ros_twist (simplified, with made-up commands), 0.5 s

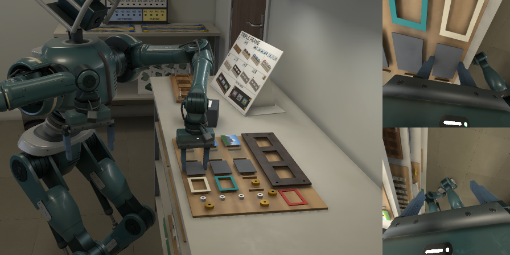R 320 -272 939, 0 0 -100, -44 -90 0, 110. L 497 -4 827, 0 0 -100, -76 -64 0, 56. Base. Camera 1156 -1135 1513, -47 79 -39, 85 52 3

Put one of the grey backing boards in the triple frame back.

right_twist: {linear: {x: 0.000, y: 0.000, z: 0.000}, angular: {x: 0.00, y: 0.00, z: 0.00}}
right_gripper: {position: 0.110}
left_twist: {linear: {x: -0.009, y: 0.016, z: 0.109}, angular: {x: 0.00, y: 0.00, z: 0.00}}
left_gripper: {position: 0.047}
cmd_vel: {linear: {x: 0.000, y: 0.000}, angular: {z: 0.000}}
